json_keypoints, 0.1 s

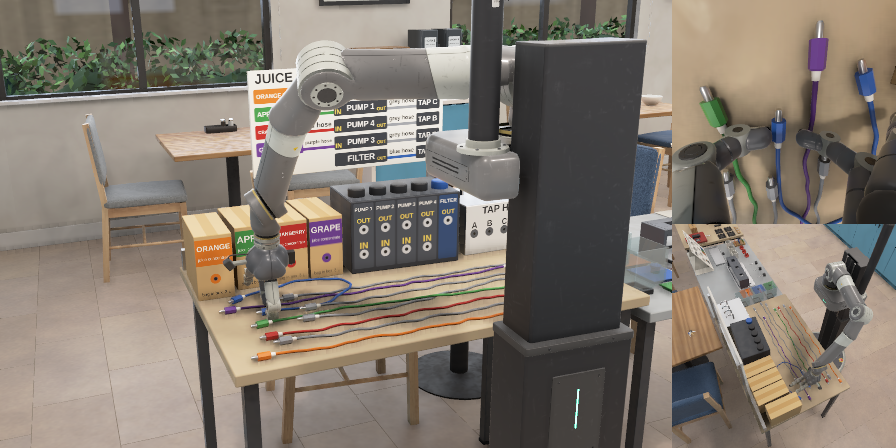R 423 455 811, 16 -1 -99, 99 -3 16, 27, tips 0 -26 158, 30 124 157, 0 24 160, -30 125 157. Base. Camera -1181 764 1508, 92 -28 -29, -30 -96 -2
{"arm": {"points": [404.0, 455.5, 929.8, 399.9, 455.6, 807.6, 445.9, 454.1, 815.0], "thumb": [0.0, -25.9, 158.1], "index": [30.3, 124.3, 157.2], "middle": [0.0, 24.0, 160.3], "ring": [-30.3, 124.9, 156.6]}, "base": [0.0, 0.0, 0.000]}

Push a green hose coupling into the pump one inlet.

{"arm": {"points": [401.2, 452.3, 942.6, 397.4, 452.5, 820.5, 442.8, 451.0, 827.7], "thumb": [0.0, -25.7, 158.0], "index": [30.3, 125.0, 157.3], "middle": [0.0, 24.2, 160.0], "ring": [-30.3, 124.5, 156.7]}}
